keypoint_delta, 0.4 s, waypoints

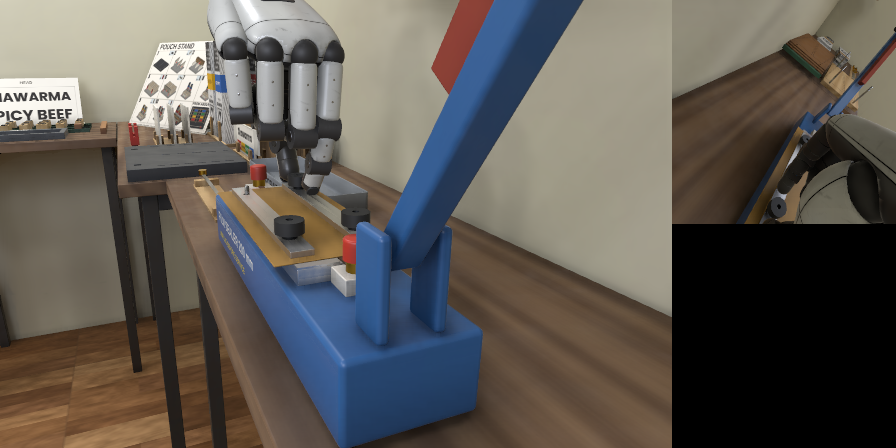R -37 103 506, 0 100 1, 47 1 -88, 18, tips 21 39 177, 22 94 178, 9 62 105, -14 57 94, -30 55 84. Base. Camera 205, 0 31 95, 100 0 0

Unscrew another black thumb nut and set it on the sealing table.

R500500500505500490494500510t500508500i501491500m500500500r500500500l501500500 B500500500
